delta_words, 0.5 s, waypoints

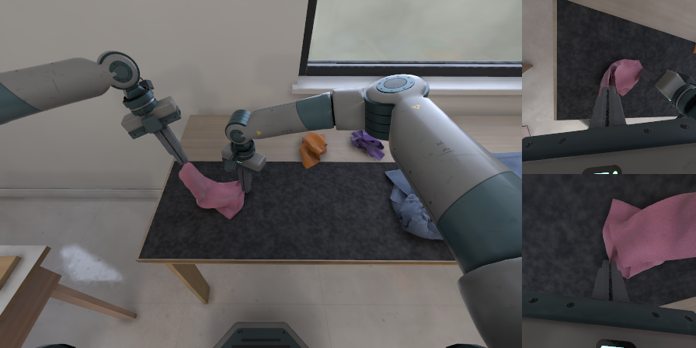R -51 604 460, 0 100 0, -88 0 47, 2. L -229 451 449, 29 95 -8, 91 -24 34, 2. Base. Head 0 49. Camera 630, 0 76 66, 100 0 0

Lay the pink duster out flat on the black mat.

R right 20 up 92 near 8 cw 12 close 1 L right 0 tipaway 0 close 2 B500500500
